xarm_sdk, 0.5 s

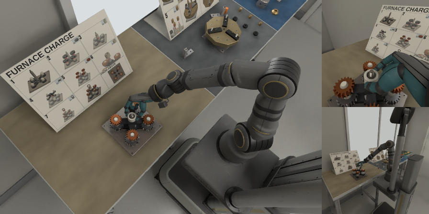R 424 219 116, -22 60 -77, 94 34 0, 15, tips 13 20 104, 13 58 105, 6 38 53. Base. Camera 192 429 912, 21 -36 -91, -73 -68 10
arm.set_servo_cartesian([424.2, 219.2, 115.8, 179.9, -39.9, 109.7])
arm.set_gripper_position(162)
arm.move_thumb(12.5, 19.7, 104.1)
arm.move_index(13.3, 57.7, 105.1)
arm.move_middle(5.6, 37.6, 52.7)
base.move(0.0, 0.0, 0.0)

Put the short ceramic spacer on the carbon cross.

arm.set_servo_cartesian([424.1, 219.3, 115.3, 180.0, -39.8, 109.7])
arm.set_gripper_position(266)
arm.move_thumb(12.5, 11.7, 104.1)
arm.move_index(13.4, 65.9, 105.4)
arm.move_middle(5.6, 37.1, 53.3)
base.move(0.0, -0.2, 0.0)
